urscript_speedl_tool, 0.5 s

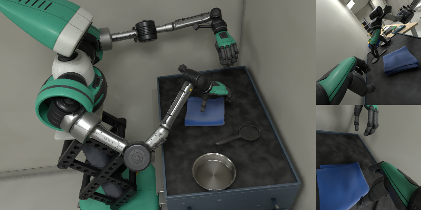R 129 793 811, 0 100 0, 86 0 51, 96, tips 15 -12 123, 21 106 124, 4 106 125, -13 107 122, -28 105 102. L 200 743 1007, 5 93 -37, -14 37 92, 41, tips 15 -19 124, 21 -75 125, 4 -75 125, -13 -75 122, -28 -78 109. Camera 889, -9 69 72, 99 13 0

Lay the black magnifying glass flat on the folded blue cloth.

speedl(in_tool([-0.177, 0.050, 0.024, 0.01, 0.00, -0.67]), a=5) # right
rq_move(0) # right
set_thumb([0.000, 0.000, 0.000]) # right
set_index([0.000, 0.000, 0.000]) # right
set_middle([0.000, 0.000, 0.000]) # right
set_ring([0.000, 0.000, 0.000]) # right
set_little([0.000, 0.000, 0.000]) # right
speedl(in_tool([0.000, 0.000, 0.000, 0.00, 0.00, 0.00]), a=5) # left
rq_move(146) # left
set_thumb([0.000, 0.000, 0.000]) # left
set_index([0.000, 0.000, 0.000]) # left
set_middle([0.000, 0.000, 0.000]) # left
set_ring([0.000, 0.000, 0.000]) # left
set_little([0.000, 0.000, 0.000]) # left
